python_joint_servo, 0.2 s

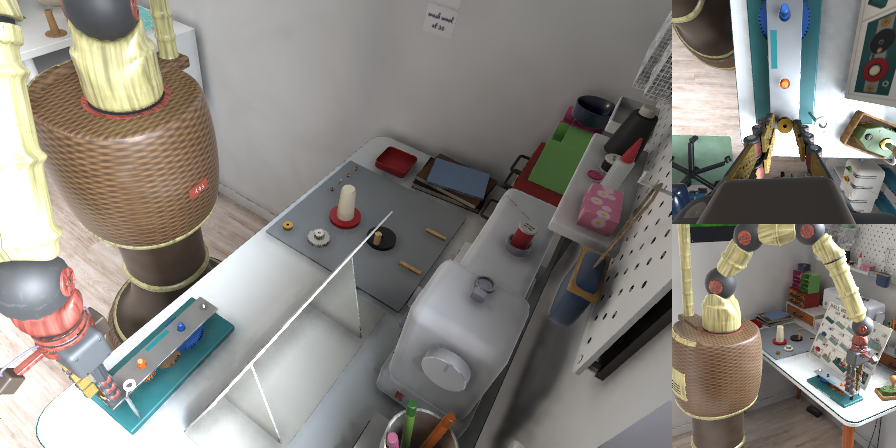R joints 51 30 39 82 1 29 -140, 397 -447 830, 0 0 -100, 100 -3 0, 30. Torso joints 287. Base. Camera 821 -559 1542, -29 64 -71, 87 49 8
arm.servo_j([0.888, 0.529, 0.678, 1.428, 0.014, 0.502, -2.443])
arm.gripper.move(0.030)
torso.move(0.287)
base.move(0.000, 0.000, 0.000)

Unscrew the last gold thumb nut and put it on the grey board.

arm.servo_j([0.886, 0.530, 0.677, 1.428, 0.013, 0.501, -2.004])
